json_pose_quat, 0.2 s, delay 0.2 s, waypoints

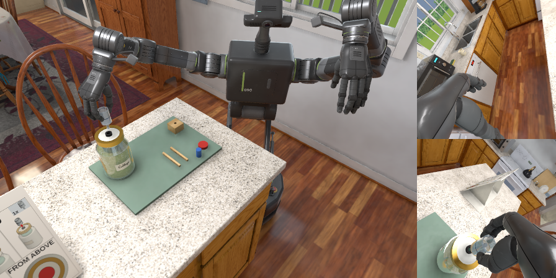R 569 -503 271, -1 1 -100, 92 -39 -1, 25, tips 15 25 124, 24 66 125, 5 66 125, -10 43 56, -22 42 51. L 543 189 377, 0 0 -100, -100 0 0, 96, tips 15 12 123, 21 -106 124, 4 -106 125, -13 -107 122, -28 -104 102. Base. Camera 1244 -86 832, -73 -9 -68, -12 99 0
{"right": {"position": [0.569, -0.503, 0.271], "rotation": [0.004, -0.833, -0.554, 0.001], "gripper": 0.025, "thumb": [0.015, 0.025, 0.124], "index": [0.024, 0.066, 0.125], "middle": [0.005, 0.066, 0.125], "ring": [-0.010, 0.043, 0.056], "little": [-0.022, 0.042, 0.051]}, "left": {"position": [0.543, 0.189, 0.377], "rotation": [0.001, 0.707, -0.707, -0.001], "gripper": 0.096, "thumb": [0.015, 0.012, 0.123], "index": [0.021, -0.106, 0.124], "middle": [0.004, -0.106, 0.125], "ring": [-0.013, -0.107, 0.122], "little": [-0.028, -0.104, 0.102]}, "base": [0.000, 0.000, 0.000]}

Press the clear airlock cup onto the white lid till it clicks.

{"right": {"position": [0.574, -0.507, 0.264], "rotation": [-0.001, -0.836, -0.549, 0.002], "gripper": 0.011, "thumb": [0.017, 0.050, 0.116], "index": [0.022, 0.052, 0.121], "middle": [0.005, 0.054, 0.120], "ring": [-0.010, 0.044, 0.056], "little": [-0.021, 0.041, 0.052]}, "left": {"position": [0.542, 0.188, 0.378], "rotation": [0.000, 0.707, -0.707, 0.000]}}
